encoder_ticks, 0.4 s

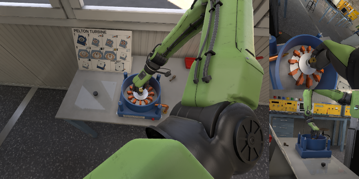R joints -56 126 112 18 52, 372 -294 137, 4 -9 -100, 13 99 -8, 17, tips 14 31 124, 24 63 126, 6 64 125, -10 42 57. Torso joints 706. Base. Head -37 57. Camera 105 -43 707, 43 -33 -84, -61 -80 0
1408,3477,3321,2257,2640,17,14,31,124,24,63,126,6,64,125,-10,42,57,706,0,0,2048,1624,2700

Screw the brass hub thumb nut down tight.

1435,3403,3353,2180,2743,2,18,51,117,22,53,123,6,55,121,-10,42,56,704,0,0,2048,1624,2700
